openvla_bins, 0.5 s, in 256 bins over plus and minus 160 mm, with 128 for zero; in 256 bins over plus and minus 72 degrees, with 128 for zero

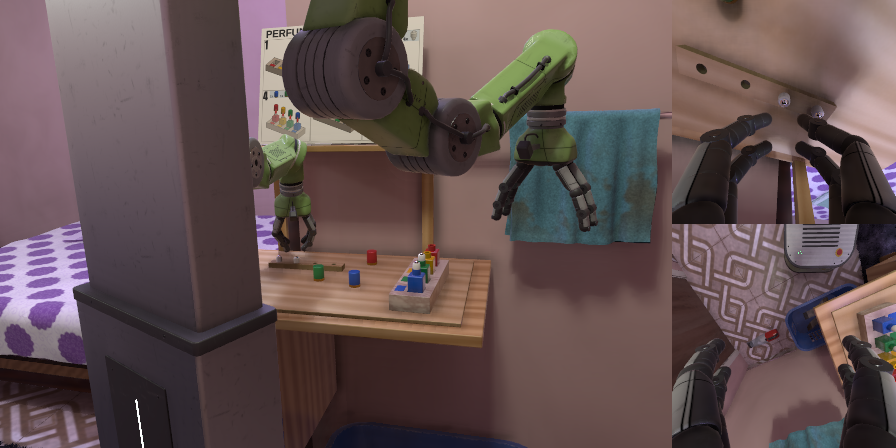R 349 -14 953, 6 96 26, -76 -13 64, 126, tips 18 -74 147, 18 74 147, -18 74 147, -18 -74 147. L -106 50 1478, 3 87 49, -100 6 -5, 27, tips 18 22 147, 18 -21 147, -18 -22 146, -18 22 147. Base. Camera 472, -4 -97 -24

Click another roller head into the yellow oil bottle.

128 128 128 128 128 128 255 128 128 128 128 128 128 128 128 128 128 128 128 128 147 127 128 129 128 56 128 128 128 128 128 128 128 128 128 128 128 128 128 128 128
